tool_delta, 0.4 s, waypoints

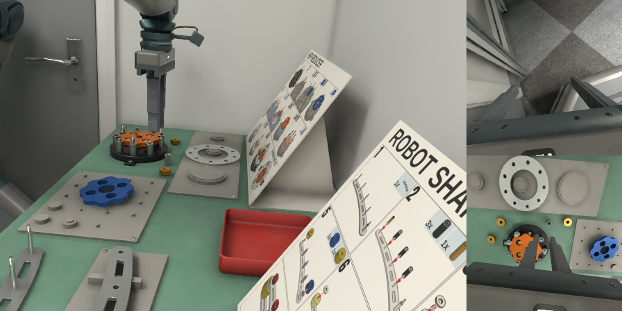R -152 275 911, 0 100 0, -12 0 -99, 26. L -389 920 1063, 44 89 -12, -25 -1 -97, 128. Camera 1218, 3 35 94, 100 -8 0

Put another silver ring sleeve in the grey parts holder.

R389471512500499473500 L500500500
